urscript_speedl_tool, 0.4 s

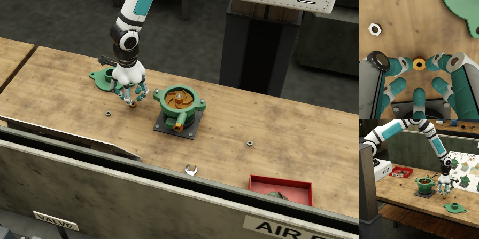R -156 1030 983, 0 100 0, 98 0 20, 38, tips 0 -27 146, 26 -8 146, 16 22 147, -16 22 147, -26 -9 146. Base. Camera 1090, 1 76 65, 100 -1 0

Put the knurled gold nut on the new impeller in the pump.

speedl(in_tool([-0.001, -0.001, 0.075, 0.00, 0.00, 0.00]), a=5)
rq_move(192)
set_thumb([0.000, 0.000, 0.000])
set_index([0.000, 0.000, 0.000])
set_middle([0.000, 0.000, 0.000])
set_ring([0.000, 0.000, 0.000])
set_little([0.000, 0.000, 0.000])
set_base([0.000, 0.000, 0.000])
